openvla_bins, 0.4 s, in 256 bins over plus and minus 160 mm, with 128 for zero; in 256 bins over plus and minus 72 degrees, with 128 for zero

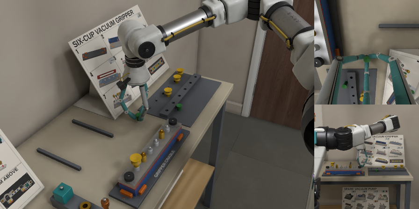R -62 40 1022, 1 81 59, -52 -50 70, 11, tips 0 -12 199, 11 6 199, -9 6 200. Base. Camera 659, -2 -81 -59

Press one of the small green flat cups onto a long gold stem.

134 144 59 128 129 127 0 128 129 128 127 127 127 129 128 127 128 128 128
